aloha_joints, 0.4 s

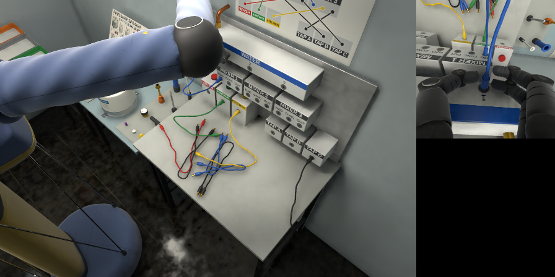R joints 98 36 -105 96 -67 -9 49, 899 -179 1160, 31 6 -95, -17 99 0, 23, tips 0 -23 158, 15 22 160, -15 22 160. Torso joints 928. Base. Camera 255 -969 1961, 35 49 -80, 76 -64 -6
[1.704, 0.630, -1.835, 1.668, -1.168, -0.155, 0.855, 0.15, 0.000, -0.023, 0.158, 0.015, 0.022, 0.160, -0.015, 0.022, 0.160, 0.928, 0.000, 0.000, 0.000]

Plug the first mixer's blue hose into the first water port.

[1.745, 0.551, -1.883, 1.557, -1.256, 0.021, 0.912, 0.15, 0.000, -0.023, 0.158, 0.015, 0.022, 0.160, -0.015, 0.022, 0.161, 0.925, 0.000, 0.000, 0.000]
